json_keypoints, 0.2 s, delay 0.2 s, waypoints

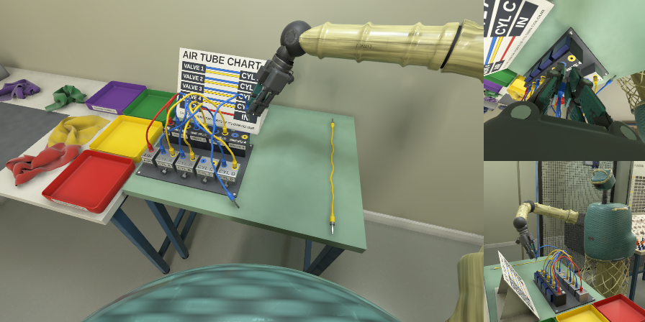R 743 -30 1005, -13 46 -88, -96 -27 0, 12. Camera 128 0 1447, 65 1 -76, 2 -100 0
{"arm": {"points": [758.2, -84.8, 1110.8, 758.1, -25.3, 1005.3, 726.9, -34.0, 1005.4]}}

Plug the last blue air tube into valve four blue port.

{"arm": {"points": [745.4, -52.3, 1058.1, 741.9, 16.9, 959.6, 722.3, 13.0, 959.5]}}
